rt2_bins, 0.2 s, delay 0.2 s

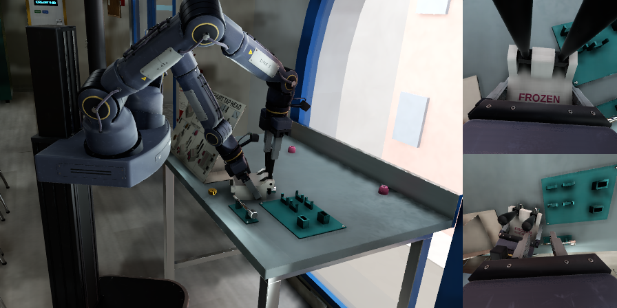R 512 -65 168, -5 10 -99, 44 -89 -11, 41. L 470 -7 21, 55 8 -83, 14 -99 0, 104. Base. Camera 449 -1210 563, -5 94 -34, 100 6 4

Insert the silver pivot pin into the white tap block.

0 125 109 119 146 125 171 172 128 128 128 128 128 128 37 128 128 128
